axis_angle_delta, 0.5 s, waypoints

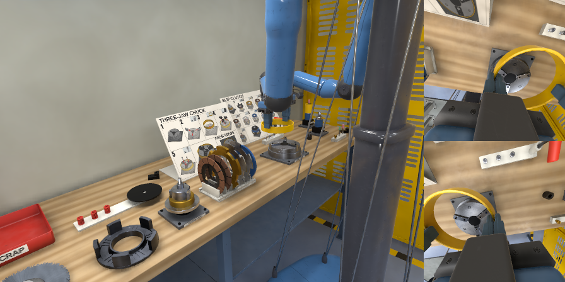R 453 -173 167, 1 0 -100, 20 -98 0, 6. L 420 -21 167, -1 0 -100, 22 -98 0, 5. Base. Camera -531 811 533, 83 -45 -33, -50 -87 -7

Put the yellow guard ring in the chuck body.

right position: -5.5 -0.8 -3.9; rotation: 0.20 0.46 0.87 0.8; gripper: 0.0
left position: -5.3 -0.9 -3.9; rotation: 0.49 -0.74 -0.46 0.2; gripper: 0.0
base: 0.0 0.0 0.0
